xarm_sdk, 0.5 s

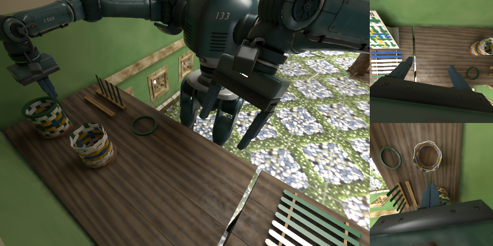R 590 -308 347, -1 0 -100, 100 5 -1, 0. L 487 268 476, 38 -9 -92, -25 -97 0, 90. Base. Camera 718 337 732, -56 -39 -74, -59 81 2
right.set_servo_cartesian([590.0, -307.7, 347.1, -179.5, 0.0, 92.8])
right.set_gripper_position(1)
left.set_servo_cartesian([487.4, 268.2, 475.8, -179.8, -23.1, -14.3])
left.set_gripper_position(692)
base.move(0.0, 0.0, 0.0)

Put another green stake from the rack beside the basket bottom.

right.set_servo_cartesian([645.2, -246.7, 330.2, -180.2, -0.2, 93.1])
left.set_servo_cartesian([487.5, 268.3, 475.6, -179.9, -23.1, -14.3])
base.move(-0.1, 0.0, 0.0)
